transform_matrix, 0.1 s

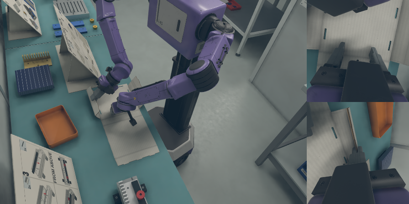R 542 -14 909, 68 -17 -71, 68 -18 71, 2. L 464 91 870, -12 -49 -86, -97 25 0, 66. Base. Camera 877 742 1820, -46 -47 -75, -78 61 10
right matrix: 0.251 0.684 0.684 0.542 0.968 -0.182 -0.173 -0.014 0.006 0.706 -0.708 0.909; gripper: 0.002
left matrix: -0.217 -0.968 -0.124 0.464 -0.837 0.250 -0.487 0.091 0.502 -0.002 -0.865 0.870; gripper: 0.066
base: 0.000 0.000 0.000

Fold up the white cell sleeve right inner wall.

right matrix: 0.259 0.644 0.720 0.545 0.966 -0.174 -0.192 -0.016 0.002 0.745 -0.667 0.897; gripper: 0.003
left matrix: -0.213 -0.969 -0.122 0.464 -0.838 0.245 -0.487 0.091 0.502 -0.002 -0.865 0.862
